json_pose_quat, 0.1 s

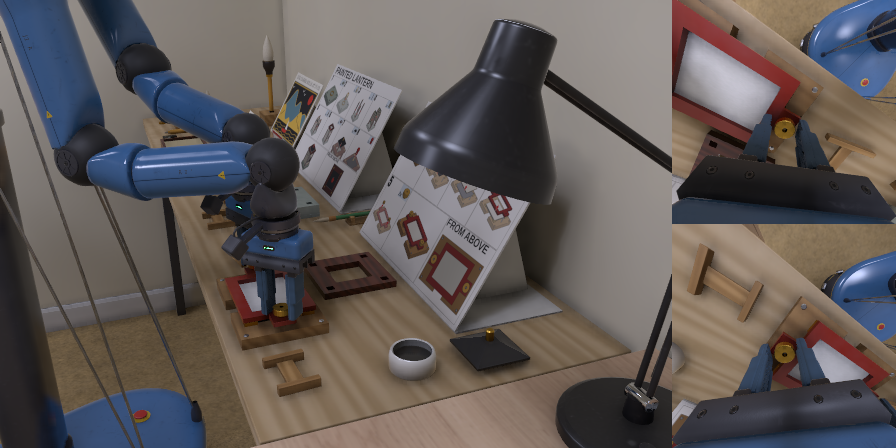R 413 -420 50, 0 0 -100, -82 57 0, 35. L 387 -245 49, 0 0 -100, -51 86 0, 35. Base. Camera 344 -1312 541, 16 91 -37, 98 -18 -3
{"right": {"position": [0.413, -0.420, 0.050], "rotation": [0.002, -0.461, 0.887, 0.000], "gripper": 0.035}, "left": {"position": [0.387, -0.245, 0.049], "rotation": [0.000, -0.263, 0.965, 0.001], "gripper": 0.035}, "base": [0.000, 0.000, 0.000]}

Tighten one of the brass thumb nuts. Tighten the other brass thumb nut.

{"right": {"position": [0.412, -0.419, 0.050], "rotation": [0.002, -0.672, 0.741, 0.001]}, "left": {"rotation": [0.000, -0.500, 0.866, 0.001]}}
